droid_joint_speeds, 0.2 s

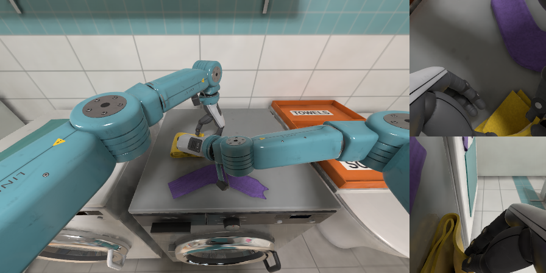R joints 105 25 -101 118 15 -49 34, 555 50 67, 76 8 -65, 12 96 25, 0, tips 15 37 126, 21 51 126, 5 50 125. L joints 110 -13 -92 26 -79 90 126, 613 2 60, 3 50 -86, 4 86 50, 36, tips 15 -21 124, 21 -73 125, 4 -73 125. Torso joints 185. Base. Head 0 40. Camera 208 0 396, 76 0 -65, 0 -100 0

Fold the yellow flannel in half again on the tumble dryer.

[0.00, 0.00, 0.00, 0.00, 0.00, 0.00, 0.00, 1.00, 0.000, 0.000, 0.000, 0.000, 0.000, 0.000, 0.000, 0.000, 0.000, 0.03, -0.05, 0.08, -0.15, 0.06, -0.01, -0.09, 0.62, 0.000, 0.000, 0.000, 0.000, 0.000, 0.000, 0.000, 0.000, 0.000, 0.000, 0.000, 0.000, 0.00, 0.00, 0.00]
